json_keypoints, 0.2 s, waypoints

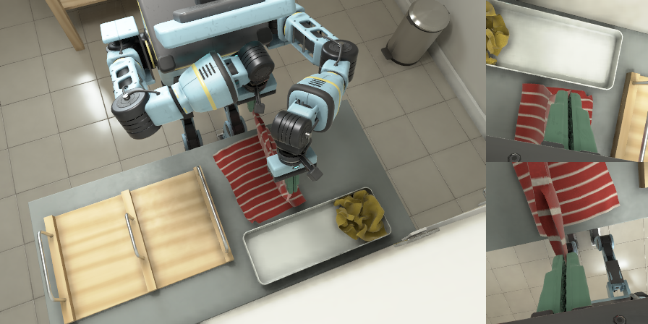R 361 45 268, 3 2 -100, 0 -100 -2, 2. L 629 51 288, 39 0 -92, 0 -100 0, 2. Base. Camera 828 -200 1205, -32 16 -94, 35 93 4
{"right": {"points": [357.7, 43.1, 388.2, 361.5, 56.1, 268.5, 361.5, 33.8, 268.1]}, "left": {"points": [582.2, 50.4, 398.0, 629.2, 39.7, 287.5, 629.2, 61.4, 287.6]}, "base": [0.0, 0.0, 0.000]}

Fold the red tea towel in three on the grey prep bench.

{"right": {"points": [356.4, 23.4, 373.2, 362.3, 33.5, 253.3, 362.3, 12.9, 253.3]}, "left": {"points": [585.3, 28.4, 384.8, 630.4, 18.6, 273.6, 630.4, 38.6, 273.7]}, "base": [0.0, 0.2, 0.000]}
